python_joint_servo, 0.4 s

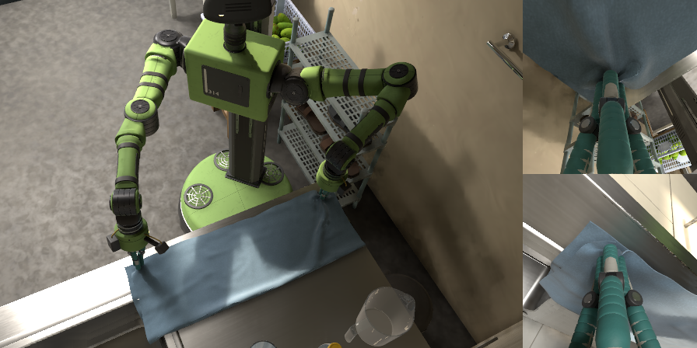R joints 94 -6 -91 20 -88 75 -89, 696 -34 929, 29 12 -95, -86 -41 -31, 4. L joints 22 114 -27 128 110 -76 55, 296 388 929, -5 -5 -100, 49 -87 2, 4. Torso joints 653. Camera 1068 389 2169, -52 -14 -84, -33 94 5
right.servo_j([1.638, -0.098, -1.595, 0.351, -1.540, 1.307, -1.562])
right.gripper.move(0.004)
left.servo_j([0.387, 1.990, -0.464, 2.241, 1.922, -1.322, 0.953])
left.gripper.move(0.004)
torso.move(0.653)

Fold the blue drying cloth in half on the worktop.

right.servo_j([1.631, -0.108, -1.594, 0.318, -1.538, 1.302, -1.583])
right.gripper.move(0.015)
left.servo_j([0.402, 2.002, -0.498, 2.250, 1.917, -1.302, 0.944])
left.gripper.move(0.017)
